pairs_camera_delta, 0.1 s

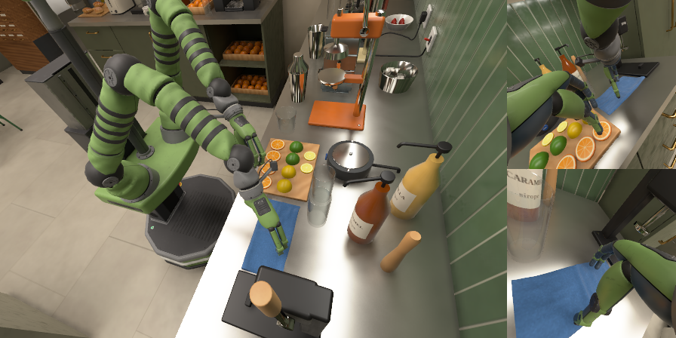R 53 184 718, 14 64 76, 41 66 -63, 99, tips 15 -16 143, 23 98 144, 6 98 144. L -6 -24 791, 23 85 47, -59 -26 76, 35, tips 15 -16 146, 23 -66 143, 6 -66 143. Camera 707, -14 -62 -77

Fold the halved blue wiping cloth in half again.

R: position x=+2 y=+7 z=+9 rotation rx=+0.1 ry=+0.3 rz=+0.4 grip=+1 thumb thumb_x=+0 thumb_y=+0 thumb_z=-1 index index_x=+0 index_y=+0 index_z=+0 middle middle_x=+0 middle_y=+0 middle_z=+0 | L: position x=+0 y=+0 z=+0 thumb thumb_x=+0 thumb_y=+0 thumb_z=+0 index index_x=+0 index_y=+0 index_z=+0 middle middle_x=+0 middle_y=+0 middle_z=+0
